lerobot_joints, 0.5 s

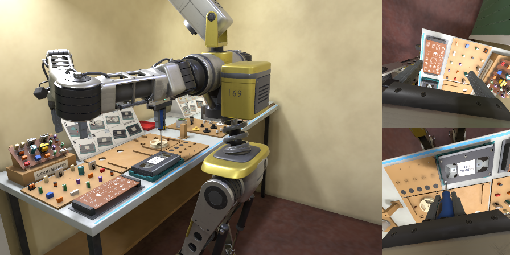R joints 85 20 -90 119 -96 91 -83, 315 -20 963, 2 0 -100, -2 100 0, 25. L joints 70 86 -58 119 95 -101 -58, 334 383 1043, 0 0 -100, 100 -1 0, 110. Torso joints 441. Base. Camera -421 881 1304, 52 -80 -30, -84 -54 -2
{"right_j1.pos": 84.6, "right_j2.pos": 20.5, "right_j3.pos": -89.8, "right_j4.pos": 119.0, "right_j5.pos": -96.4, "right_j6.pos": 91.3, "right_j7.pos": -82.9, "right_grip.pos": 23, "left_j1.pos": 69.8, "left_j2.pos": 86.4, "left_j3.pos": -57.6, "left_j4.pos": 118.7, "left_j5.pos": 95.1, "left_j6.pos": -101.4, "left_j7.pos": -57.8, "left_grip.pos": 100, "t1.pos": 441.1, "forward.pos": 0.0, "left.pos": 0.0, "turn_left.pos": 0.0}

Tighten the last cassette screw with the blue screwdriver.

{"right_j1.pos": 84.8, "right_j2.pos": 20.5, "right_j3.pos": -90.1, "right_j4.pos": 119.0, "right_j5.pos": -96.0, "right_j6.pos": 91.1, "right_j7.pos": -89.7, "right_grip.pos": 14, "left_j1.pos": 70.0, "left_j2.pos": 86.3, "left_j3.pos": -57.4, "left_j4.pos": 118.7, "left_j5.pos": 95.2, "left_j6.pos": -101.7, "left_j7.pos": -57.7, "left_grip.pos": 100, "t1.pos": 440.3, "forward.pos": 0.0, "left.pos": 0.0, "turn_left.pos": 0.0}
